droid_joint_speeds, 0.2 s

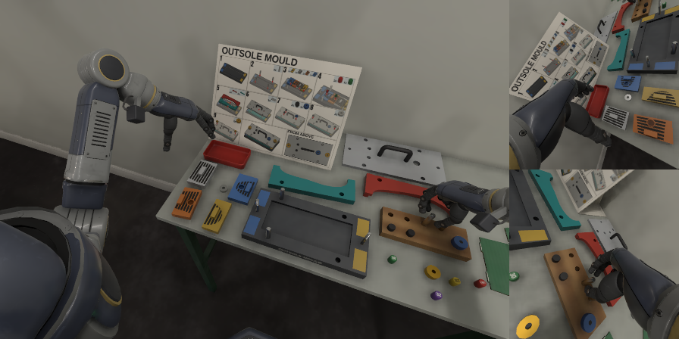R joints 58 48 -59 85 61 -77 -30, 540 -277 64, 0 0 -100, 79 61 0, 26, tips 15 26 125, 23 67 125, 6 68 125, -10 40 66, -21 39 60. L joints 58 52 -36 89 66 -103 -40, 485 340 164, 0 0 -100, -71 70 0, 96, tips 15 12 123, 21 -106 124, 4 -106 125, -13 -107 122, -28 -104 102. Torso joints 570. Base. Camera 106 26 606, 60 22 -77, 34 -94 0

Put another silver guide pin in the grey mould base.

[0.01, -0.06, -0.02, -0.02, -0.03, 0.04, -0.04, 0.73, 0.000, 0.000, 0.000, 0.000, 0.000, 0.000, 0.000, 0.000, 0.000, 0.000, 0.000, 0.000, 0.000, 0.000, 0.000, 0.00, 0.00, 0.00, 0.00, 0.00, 0.00, 0.00, 0.00, 0.000, 0.000, 0.000, 0.000, 0.000, 0.000, 0.000, 0.000, 0.000, 0.000, 0.000, 0.000, 0.000, 0.000, 0.000, 0.000, 0.000, 0.000, 0.00]
